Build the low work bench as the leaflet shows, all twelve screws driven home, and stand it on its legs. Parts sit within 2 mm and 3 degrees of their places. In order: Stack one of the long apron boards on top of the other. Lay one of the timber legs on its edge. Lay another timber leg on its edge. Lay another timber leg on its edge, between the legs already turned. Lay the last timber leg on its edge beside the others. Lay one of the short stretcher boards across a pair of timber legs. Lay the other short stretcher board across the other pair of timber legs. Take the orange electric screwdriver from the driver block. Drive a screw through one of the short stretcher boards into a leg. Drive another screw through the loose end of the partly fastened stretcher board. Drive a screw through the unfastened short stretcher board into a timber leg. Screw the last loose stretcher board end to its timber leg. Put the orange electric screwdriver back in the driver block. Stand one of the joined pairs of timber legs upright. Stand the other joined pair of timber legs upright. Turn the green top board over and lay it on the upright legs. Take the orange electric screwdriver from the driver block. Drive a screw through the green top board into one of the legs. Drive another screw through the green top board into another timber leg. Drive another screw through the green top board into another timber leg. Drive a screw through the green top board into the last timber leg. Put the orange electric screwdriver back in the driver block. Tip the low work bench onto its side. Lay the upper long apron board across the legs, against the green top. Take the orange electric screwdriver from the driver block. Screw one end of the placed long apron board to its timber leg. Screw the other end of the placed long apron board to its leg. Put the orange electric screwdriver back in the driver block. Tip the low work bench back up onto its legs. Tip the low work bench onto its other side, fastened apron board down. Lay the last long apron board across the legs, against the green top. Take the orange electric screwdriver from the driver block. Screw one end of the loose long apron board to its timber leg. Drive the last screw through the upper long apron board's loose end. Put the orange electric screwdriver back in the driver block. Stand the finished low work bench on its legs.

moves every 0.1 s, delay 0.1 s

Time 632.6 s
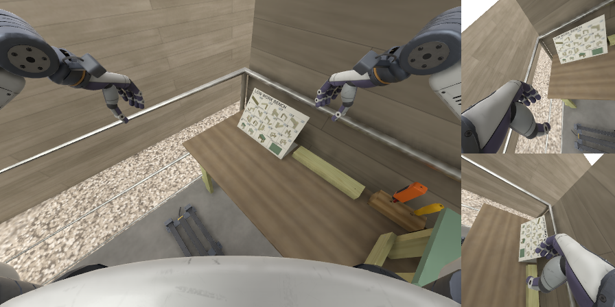C552 R570567345500600500474500596054t515513624i521581625m504582626r488582622l472584609e631556271 L426567343498600500476499403054t515487625i521419626m504418625r487419622l473416609e363551267 E500552

hold
hold
hold
hold
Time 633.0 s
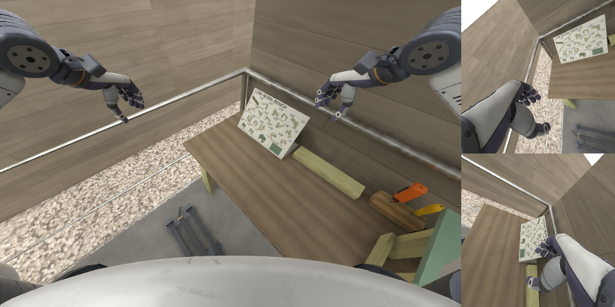C552 R570567344501600500474500596054t515513624i521581625m504582626r488582622l472584609e632556271 L426567343498600500476499403054t515487625i521419626m504418625r487419622l473416609e364551267 E500552

hold
hold
Rt500499500i500501500
Rt500494501i500507501m500504500r500494498l500498500
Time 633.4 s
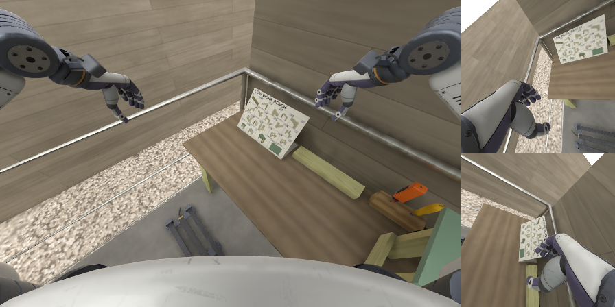C552 R570567345500600500474500596054t515513624i521581625m504582626r488582622l472584609e632556271 L426567343498600500476499403054t515487625i521419626m504418625r487419622l473416609e364551267 E500552

Rt500485501i501516501m501512501r500476489l502482498
Rt500480500i502517500m502519501r502460465l506462484
Rt500482498i502515498m502519500r502468452l506460464
Ri501509498m501513499r502485463l503477456
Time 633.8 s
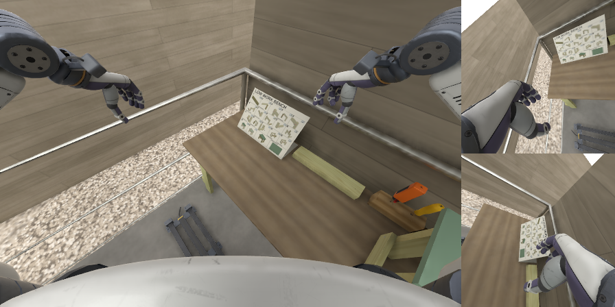C552 R570567344500600500474500596083t515498625i523597626m505594627r488554607l476562605e632556271 L426567343498600500476499403054t515487625i521419626m504418625r487419622l473416609e364551267 E500552

hold
Rl500500489
Rr500501496l500501496
R504502499500501500500t500515502i500488501m500488500r500501496 L501502499
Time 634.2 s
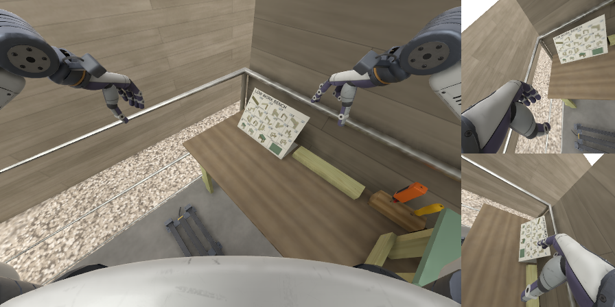C552 R570567344501600500474500596096t515488623i524605625m506606626r490539570l478539562e632556271 L426567343498600500476499403054t515487625i521419626m504418625r487419622l473416609e364551267 E500552

R509504498500502500500 L501507497
R518509495500505500500t500507501i500489500m500489500 L500516493
R527514493500507501500t500502499i500497499 L500525489
R537519490501510501500t500498500i500501500m500501500 L499534485
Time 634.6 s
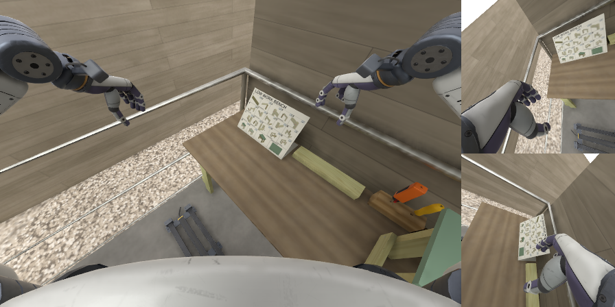C552 R573569344501600500477500597078t515501625i523592626m506595626r490540566l478540560e634556267 L427570342498600500476499403054t515487625i521419626m504418625r487419622l473416609e363552265 E500552

R546524488501512501500t500514500i500495500m500494499r500500499l501500499 L500541482
R549527487500513501500t500503500i500499500m500497499r500500499l501500500 L500545481
R549528487500513501500t501517499i500491500m500492499r500500499l500500499 L501547481
R548528488501513501500t500495499i500502500m500501500r500500501l500499500 L501544483
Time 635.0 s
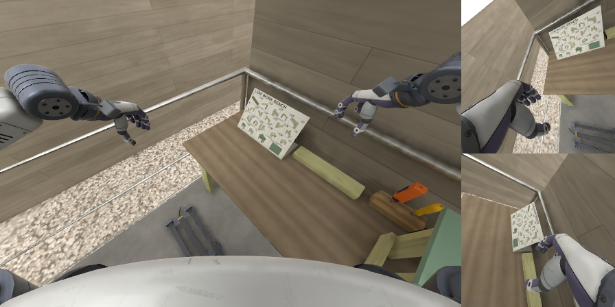C552 R590578340499600501492499600066t515508625i523589625m506590625r490540566l479540559e639552249 L426586335498600500476499403054t515487625i521419626m504418625r487419622l473416609e360554256 E500552

R549528490501514501500 L502540486
R550528490500514501500 L502531489
R551529488500514501500 L502522491
R551528486501513501500 L501512495
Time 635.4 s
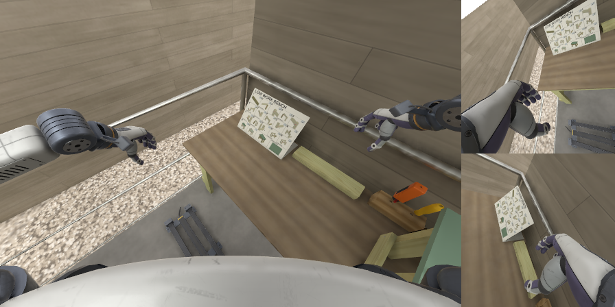C552 R610589335498600502511499599071t515504624i523590626m506590625r490540566l479539559e640543233 L427602329498600500476499403054t515487625i521419626m504418625r487419622l473416609e359554249 E500552

R550528485501513501500e497488478
R550528485501514501500e497491485
R549528488500514501500 L500500500
R550529490500514501500
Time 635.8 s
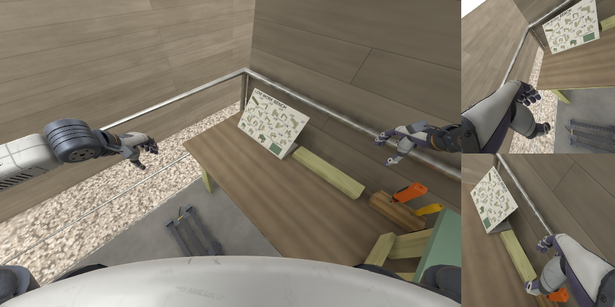C552 R630601330496600503530498596072t515503624i523591625m506590625r490540566l479539559e639537224 L427605328498600500476500403054t515487625i521419626m504418625r487419622l473416609e359554248 E500552

R549529492500513501500
R549530491500513501500
R550530490501514501500
R550528489501514501500
